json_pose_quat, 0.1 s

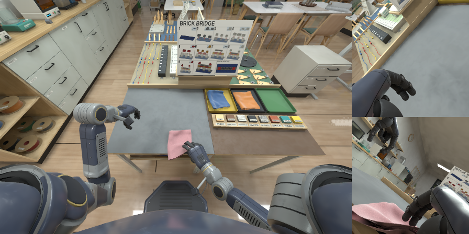R 332 -55 35, 62 38 -69, 59 36 72, 18, tips 15 28 124, 24 62 125, 6 60 125, -10 41 66, -21 39 60. L 429 215 146, 0 0 -100, -96 29 0, 50, tips 15 -14 124, 24 -80 126, 7 -80 126, -10 -41 66, -22 -39 59. Base. Head 0 54. Camera 104 0 644, 58 0 -81, 0 -100 0
{"right": {"position": [0.332, -0.055, 0.035], "rotation": [0.192, 0.450, 0.802, 0.343], "gripper": 0.018, "thumb": [0.015, 0.028, 0.124], "index": [0.024, 0.062, 0.125], "middle": [0.006, 0.060, 0.125], "ring": [-0.010, 0.041, 0.066], "little": [-0.021, 0.039, 0.060]}, "left": {"position": [0.429, 0.215, 0.146], "rotation": [0.001, -0.594, 0.804, 0.002], "gripper": 0.050, "thumb": [0.015, -0.014, 0.124], "index": [0.024, -0.080, 0.126], "middle": [0.007, -0.080, 0.126], "ring": [-0.010, -0.041, 0.066], "little": [-0.022, -0.039, 0.059]}, "base": [0.000, 0.000, 0.000], "head": [0.001, 0.949]}

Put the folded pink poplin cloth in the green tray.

{"right": {"position": [0.330, -0.055, 0.031], "gripper": 0.009, "thumb": [0.015, 0.033, 0.124], "index": [0.024, 0.057, 0.125], "middle": [0.006, 0.055, 0.125], "little": [-0.021, 0.039, 0.059]}, "left": {"thumb": [0.015, -0.015, 0.125], "middle": [0.007, -0.079, 0.126], "ring": [-0.010, -0.041, 0.067], "little": [-0.021, -0.039, 0.059]}}
